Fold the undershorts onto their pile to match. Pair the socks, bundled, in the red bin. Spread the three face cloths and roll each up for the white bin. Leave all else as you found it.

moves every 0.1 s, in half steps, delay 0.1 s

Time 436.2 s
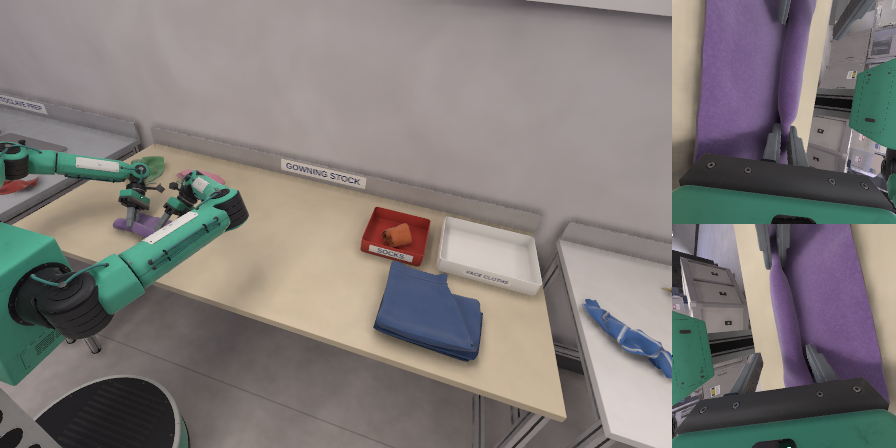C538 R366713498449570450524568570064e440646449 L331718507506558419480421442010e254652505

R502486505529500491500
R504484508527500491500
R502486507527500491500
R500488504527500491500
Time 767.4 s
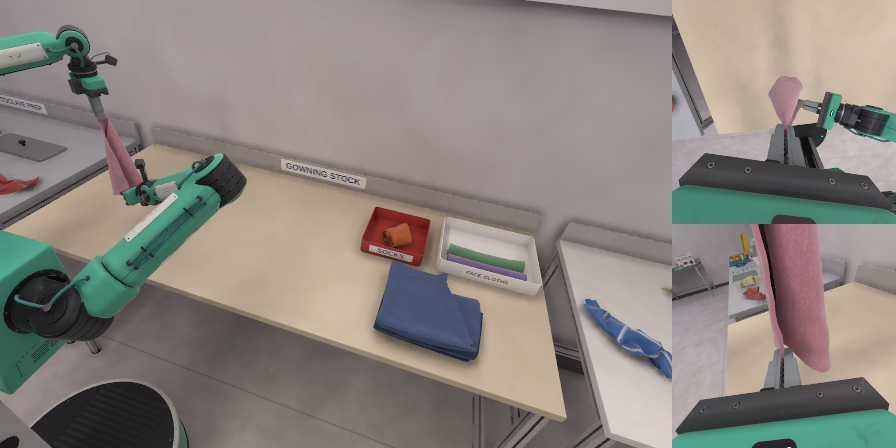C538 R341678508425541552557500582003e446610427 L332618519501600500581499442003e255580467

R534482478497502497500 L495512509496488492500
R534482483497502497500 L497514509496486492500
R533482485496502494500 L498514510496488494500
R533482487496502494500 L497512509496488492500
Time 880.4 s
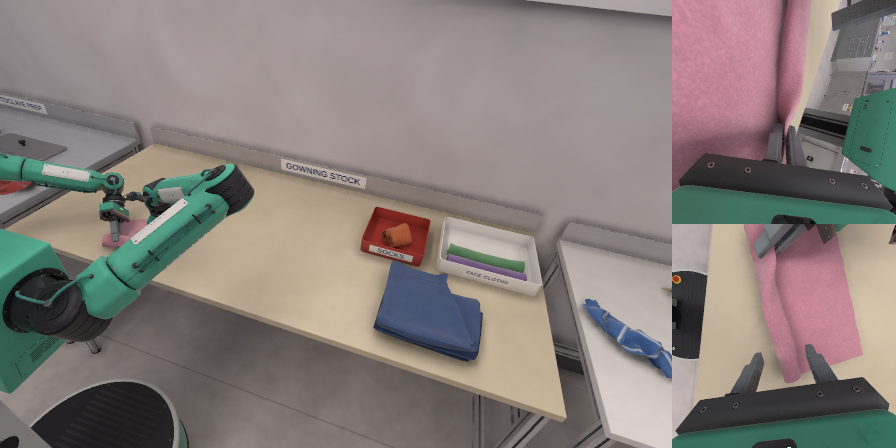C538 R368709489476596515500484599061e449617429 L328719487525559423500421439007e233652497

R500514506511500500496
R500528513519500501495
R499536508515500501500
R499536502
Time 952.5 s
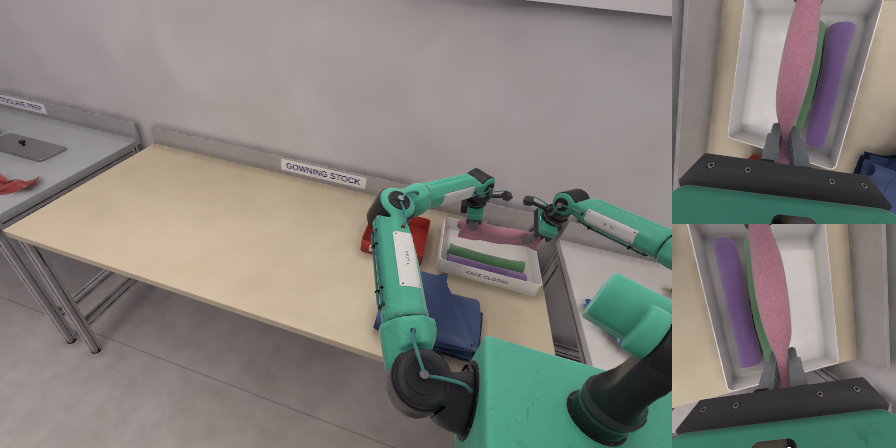C538 R683687482489594532529472592013e719622375 L641687495527594520471528408012e549627428

R514516548510500497500 L516516549512500496500
R513516539510500495500 L513516541510500495500
R509516533 L511516534
R510518529504500500500 L510518529504500500500
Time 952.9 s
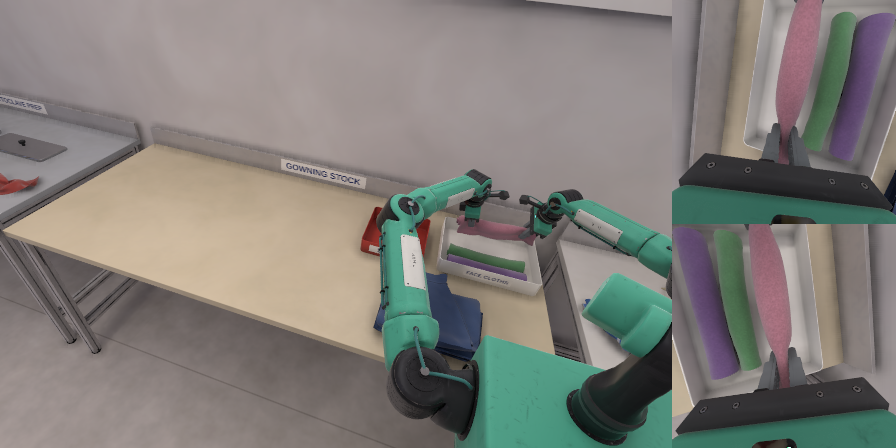C538 R686691492491592538528466590013e714628380 L644691506529592526472534410012e556632430

R509522527504500500500 L509522527
R511524523 L508524524504500500500
R508524520 L508524520
R506526517 L506526517
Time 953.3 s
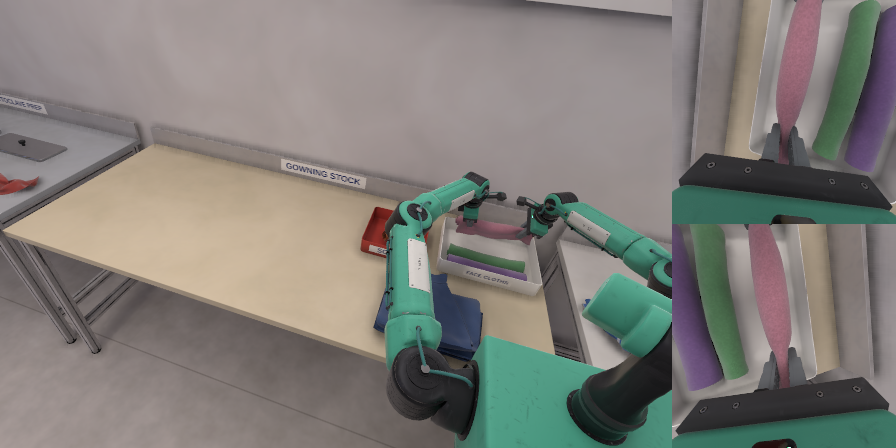C538 R688696498491592539528465589013e709635384 L646697512529592527472535411012e563637430

R503526514503500499500 L503526514503500499500
R503526510 L503526510
R503516503504500500500 L500514504504500500500
L501504498
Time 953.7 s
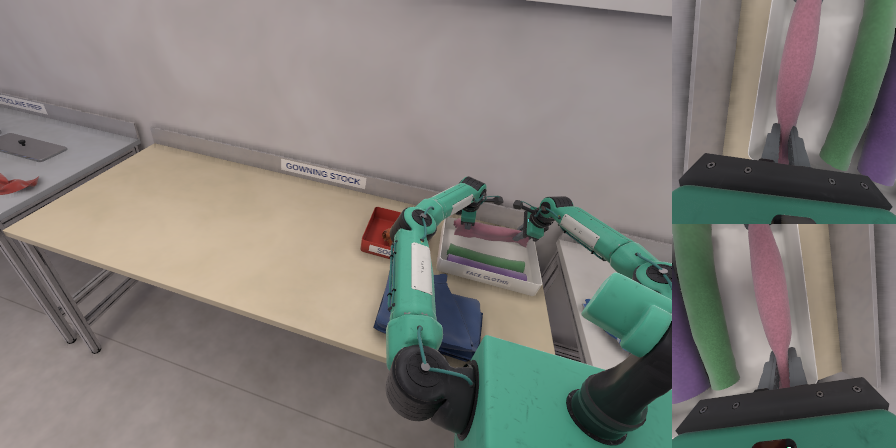C538 R689702502492591540528464589013e705642387 L647703515530591528472536411012e567643431

L500496496503500499500
L500496496
hold
hold
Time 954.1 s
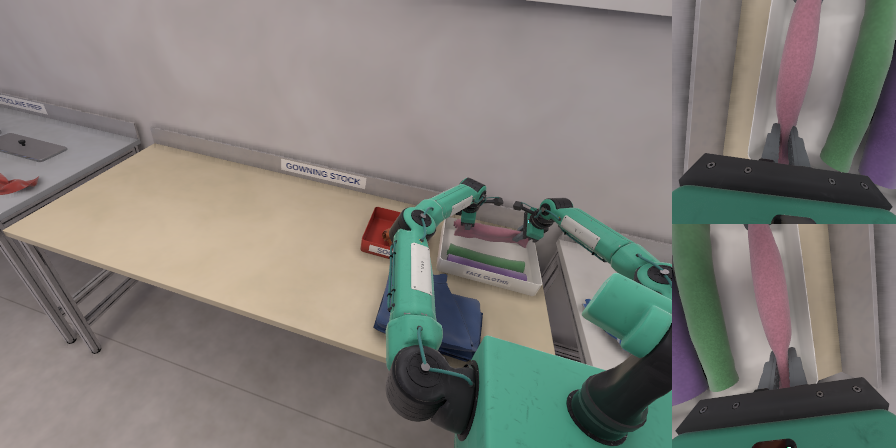C538 R689702502492591541528463589013e706641386 L647703515530591529472537411012e567643431

R498498495
R498496493
hold
hold
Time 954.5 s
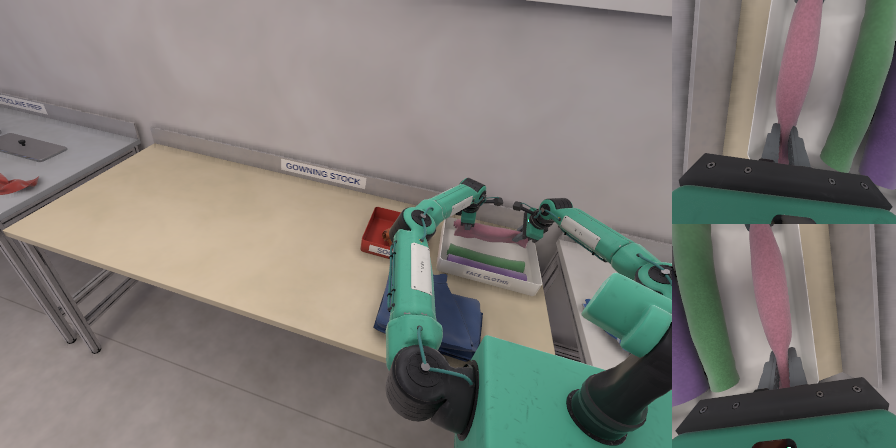C538 R689702501492591541528463589013e706641386 L647703515530591528472537411012e567643431

hold
R499510497 L500510500
R499520497 L502520501
R501526498 L502526501
R501524498 L502522501
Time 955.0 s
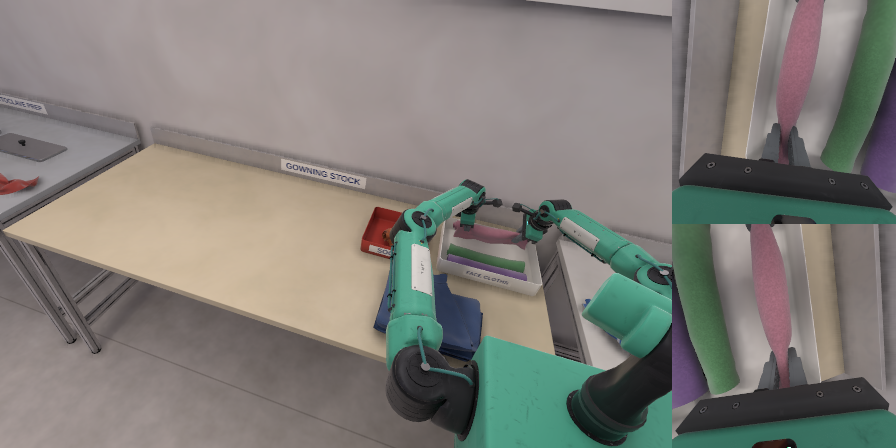C538 R689704501492591541528463589013e706642386 L647705515530591528472537411012e567644431

R500522496 L501520498
R498518495 L499518497
R498516493498500499500 L498518493500500500500
R497516490496500500500 L497516490497500501500
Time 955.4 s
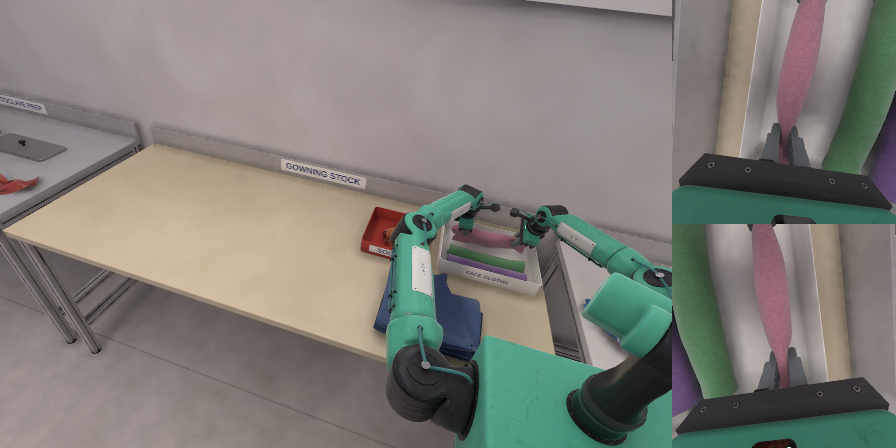C538 R689710501492591541528463589013e706645387 L647710516530591528472537411012e568647431

R495516485496500500500 L497516486495500502500
R496514482495502502500 L496514482495500502500
R497512480495500502500 L495512479496500500500
R495512479495500502500 L494510483495500502500
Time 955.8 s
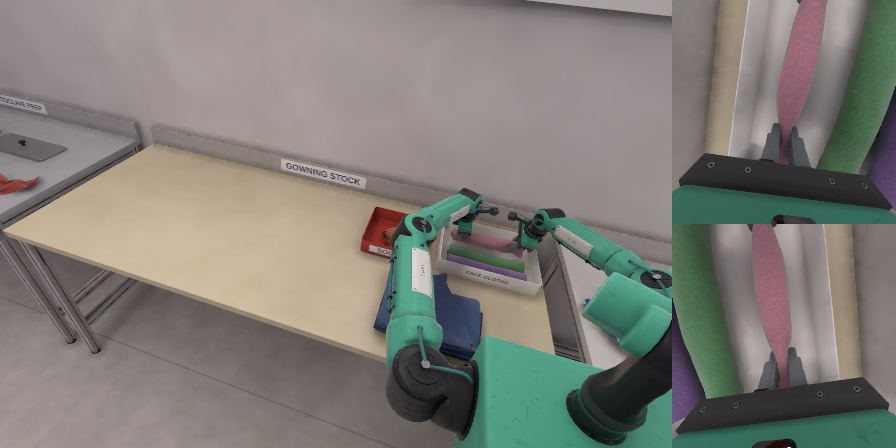C538 R688713499491592537529467590013e706647387 L647714513529592525472533410012e568649431

R494510481493500502500 L493510485492500504500
R496508482490500503500 L495508483490500503500
R494506481488500504500 L497506484489500502500
R494506481488500504500 L495506485488500504500
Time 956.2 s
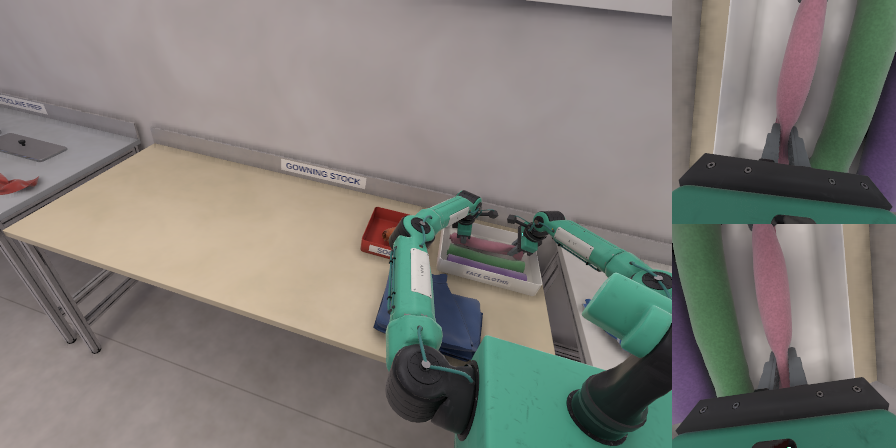C538 R687716496489594532529472592013e707648387 L646717510527594520471528408012e568650431

R494504481488500504500 L495504483488502504500
R494502481488500504500 L495504483488500504500
R496500482488500504500 L495502483485500505500
R496500482486500503500 L494502483483500506500
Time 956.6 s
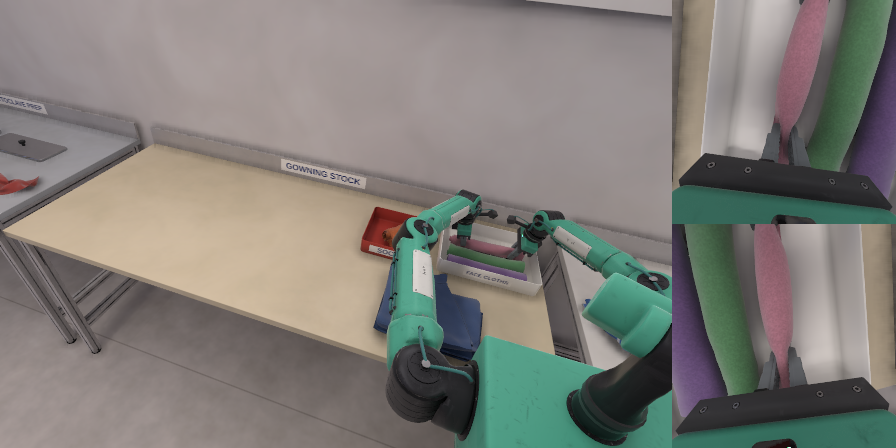C538 R686717493486596524530481594013e705649388 L645718508525596512471520406012e570651431

R496498482486500503500 L494502483481500506500
R494498483486500503500 L494500483483500506500
L497498486488500504500
R499498491 L497500490495500502500
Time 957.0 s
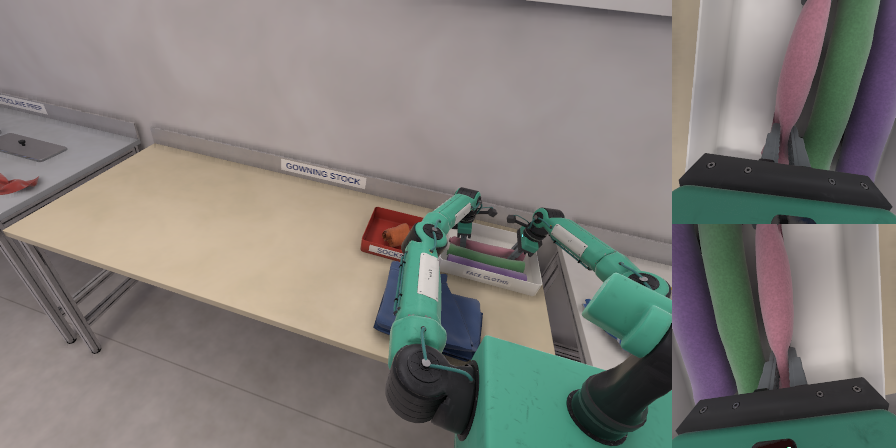C538 R686718490484598515530491595013e700652389 L644718506521598501470507405012e578653429

hold
hold
hold
hold
R499496491
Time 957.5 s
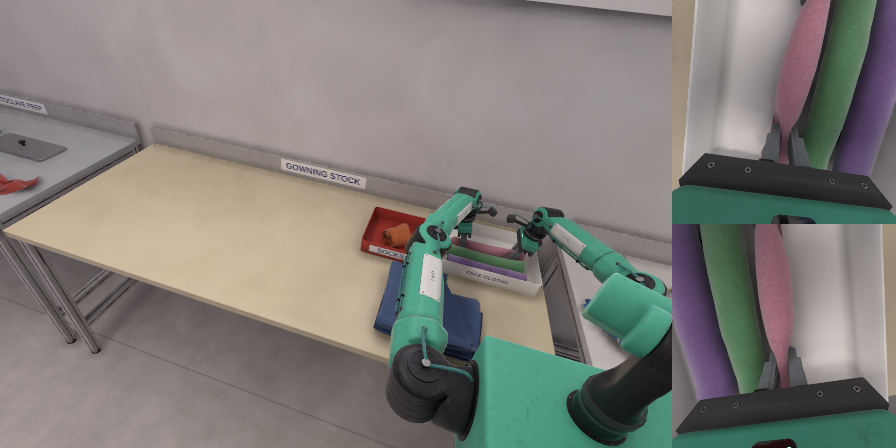C538 R686718490484598514530492595013e699652389 L644718505521598499470506405012e579654429

hold
hold
R498498493
hold
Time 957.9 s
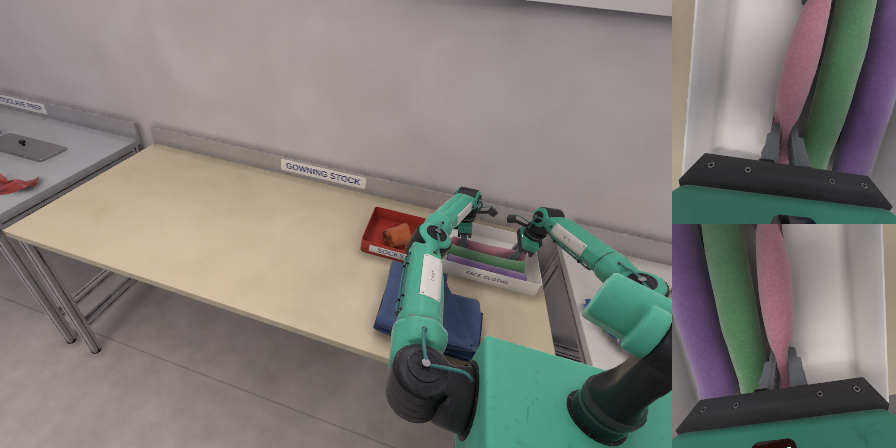C538 R685717490484598514530492595013e700651389 L644718505521598499470506405012e579654429

hold
hold
R503498499502500501510 L499500497502500501510
R503498503502500501512 L501500503504500500513
R503496503503500499500 L500498504505500498500
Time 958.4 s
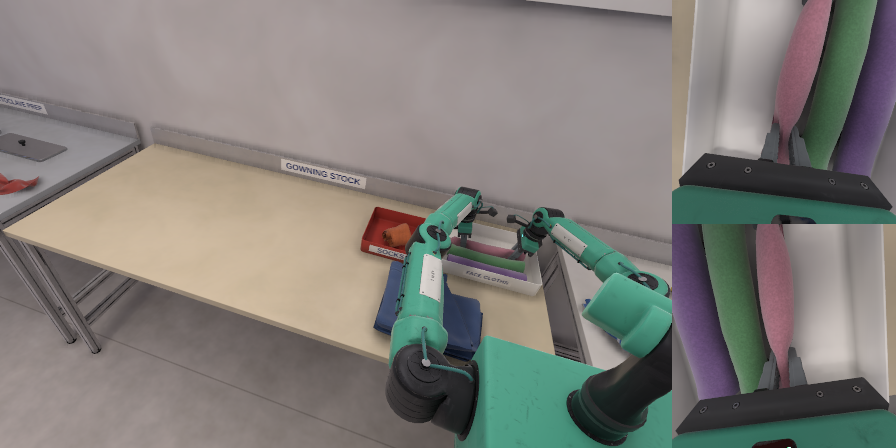C538 R685717490484598514530491595022e701651389 L644718505521598500470506405023e579654429

R500496504503500499511 L500496504505500498510
R503496503505500498500 L500494504507500498500
R499496502504500500510 L503494503507500498511
R504494500504500500500 L501494503507500498500
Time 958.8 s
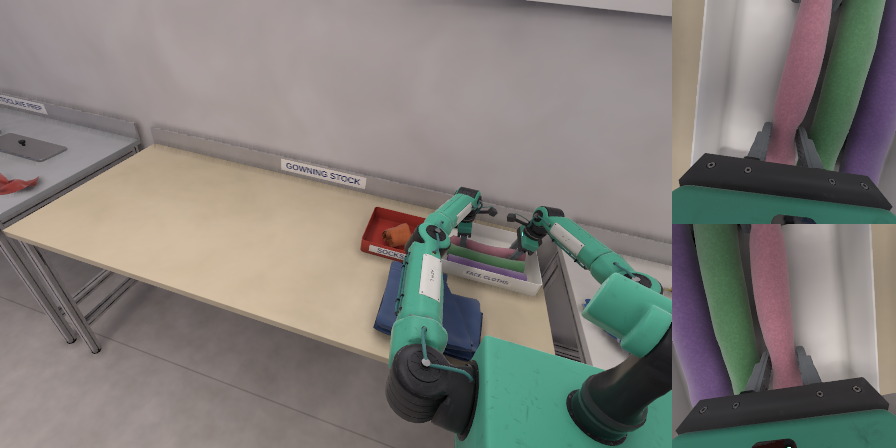C538 R686717492484597516530489595036e698652390 L645718507522597503470510405035e579654429

R500494500504500500500 L499492502
R503488499 L499488502503500499500
R501484498503500499504 L501484498503500499504
R501476498 L501476498
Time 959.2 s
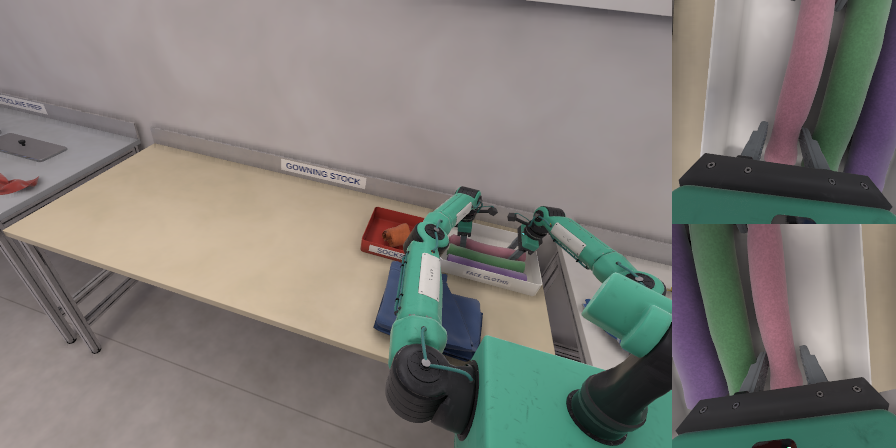C538 R687716493485597519530486594050e699651389 L645717509523597507470514406051e578652429

R499470497 L499470497
R500464496 L500464496
R500462494501500498505 L500462496502500501505
R500458494 L500458496
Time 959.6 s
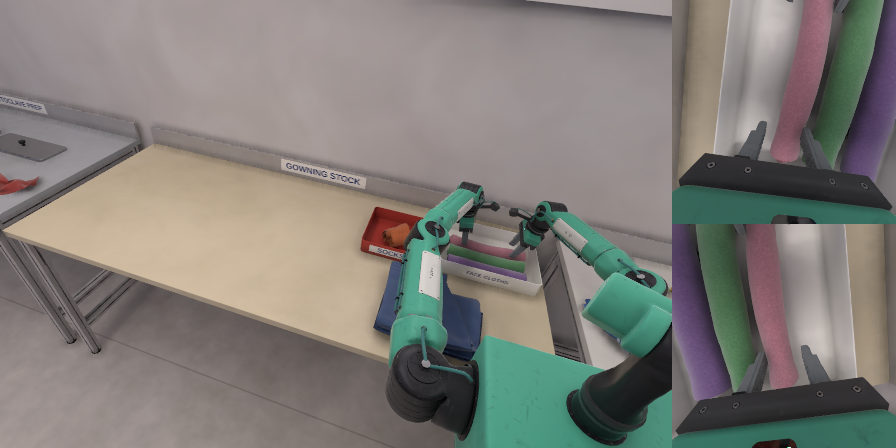C538 R687711494485597520530485594050e698649389 L645711509523597507470514406050e578650429

R500454494502500501504 L498454495503500499503
R500446496 L498446495
R498442493500500500503 L497440497500500500504
R496434492 L500436496500500500500
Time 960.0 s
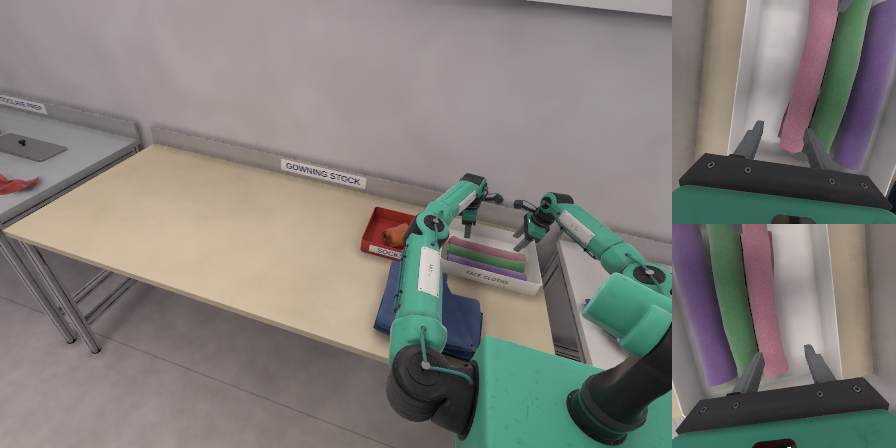C538 R687701494485597520530485594059e699644389 L645702509524597509470516406058e576645429

R500436494 L500436496
R500458494503500499500 L498456493
R498486493
R502498494500500500500
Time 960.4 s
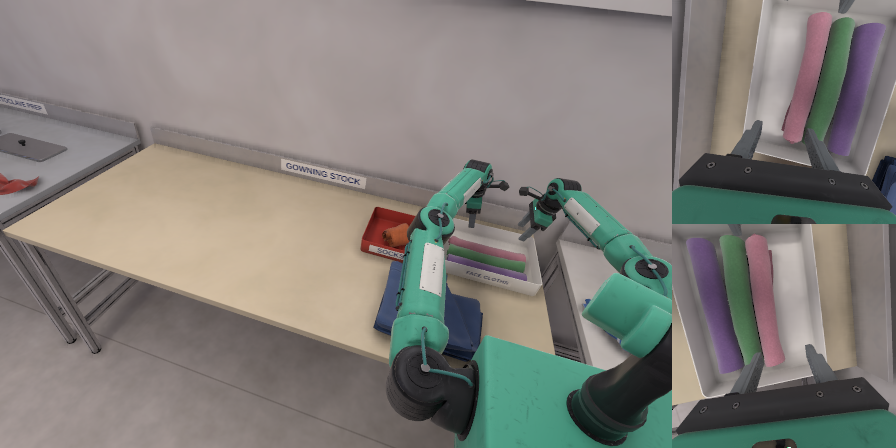C538 R687689494486597521530484594062e698638389 L645690509524597509470516406062e577639428

hold
hold
hold
hold
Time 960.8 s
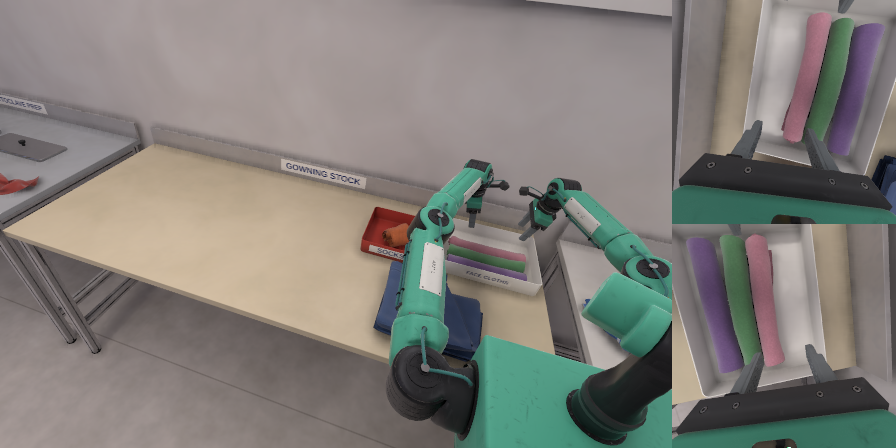C538 R687689494486597521530484594062e697639389 L646690509524597509470516406062e577639428

L498498493
L496496492
hold
hold
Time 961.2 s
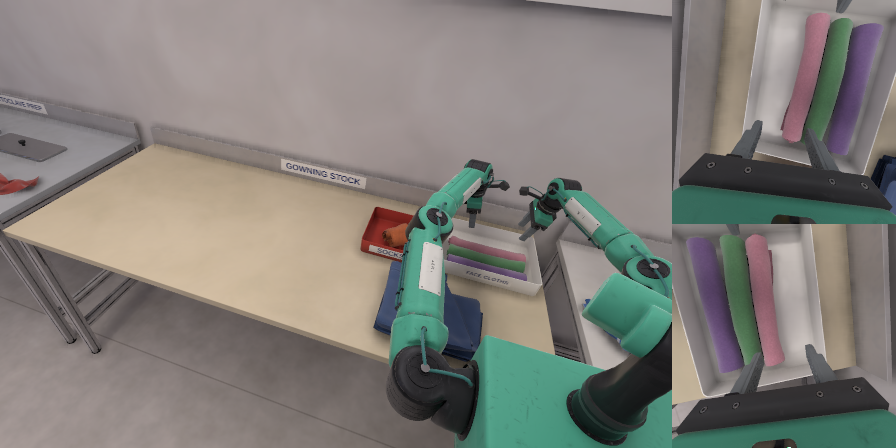C538 R687689494486597521530484594062e697638389 L645690509524597509470516406062e576639428

hold
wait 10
R500474470498500499504e529470485 L479472477499500502503e470474502
R502450448498502499507 L460446459500500504507e432452505
R503434433498502499500 L447428448500500504500e421446501
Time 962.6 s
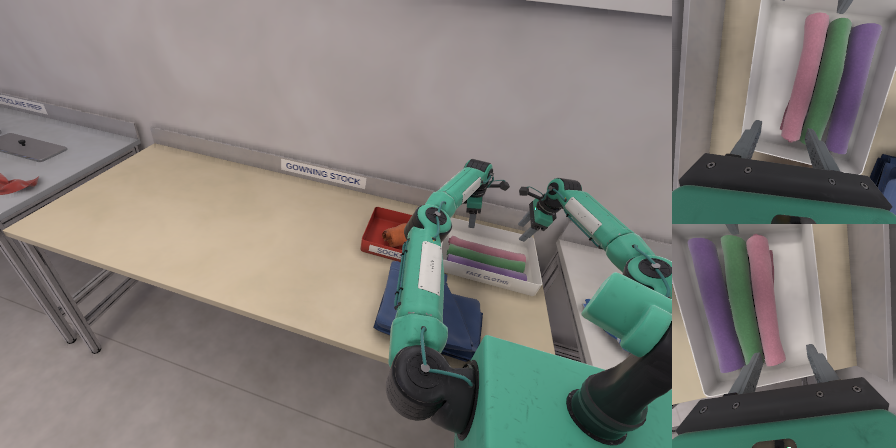C538 R687688493486597520530485594066e700636387 L644689508523597508470515406065e573636429

R501440434496500499504 L447432448499500504503
R503446439494500498500 L445438454498500506500
R502450443494500498504 L444444456498502506504
R503452441 L445446454496502505500
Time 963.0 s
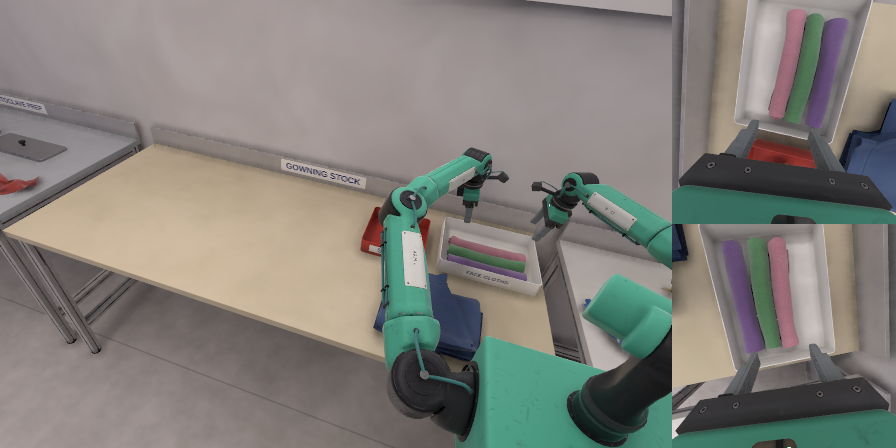C538 R688676480488598518530486594073e714622378 L633675498520598508470514406072e555625428

R501454439496502500503 L441448452496500505504
R502460437494502500500 L439452452498500506500
R501466439e524468469 L438458454498500506500
R503470439496500499500 L438464456498500506500
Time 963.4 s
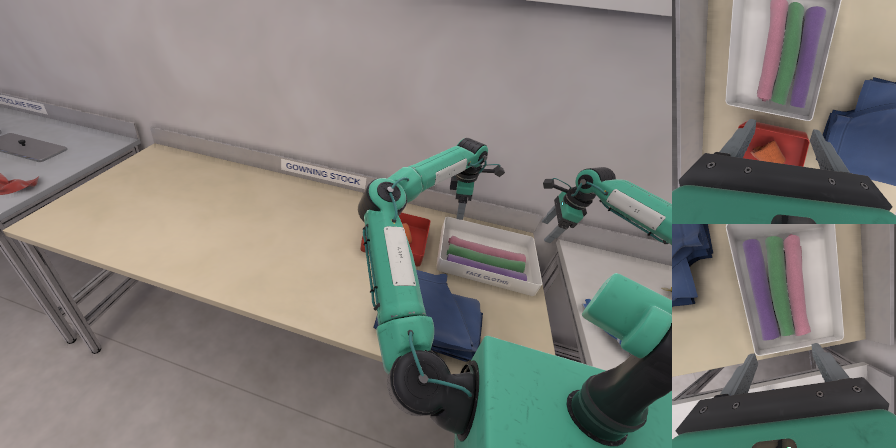C538 R688667467488598515531489594080e723613369 L621665489516598507469512406080e540618424

R503472439496500499503 L435466457498500506500
R501474439496500499500 L433466456498500506500
R501474439 L431466455498500506504e444482473
R502474437496500499500 L429468455500500506500
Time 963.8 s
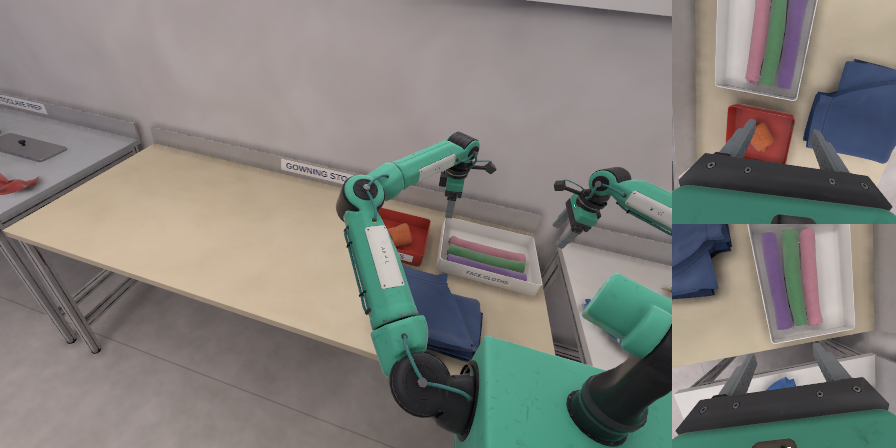C538 R688661455490599513531491595083e729606361 L607658480512599506469510406080e526614420

R502476437496500499503 L429468455500500506500
R500478438 L427472456
R501480439498500499500e520482463 L424474457498500506503
R502482437496500499500 L422476456500498506500
